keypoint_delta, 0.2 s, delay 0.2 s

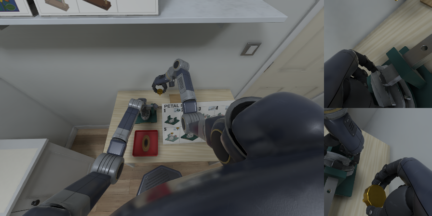R -14 597 528, 0 100 0, -97 0 24, 33, tips 14 23 124, 24 71 125, 7 72 125, -11 43 56, -22 41 51. L -128 709 452, -3 100 -1, 0 -1 -100, 44, tips 16 -8 125, 15 -88 125, 7 -45 63, -10 -43 56, -22 -42 50. Base. Head -27 57. Camera 787, 0 84 55, 100 0 0

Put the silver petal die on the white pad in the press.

R500499500485501503514501496t504530491i497484496m499484494r500500500l501499501 L500506500500501514500500484t502467495i503534495m500500500r500501500l501500500 B500500500
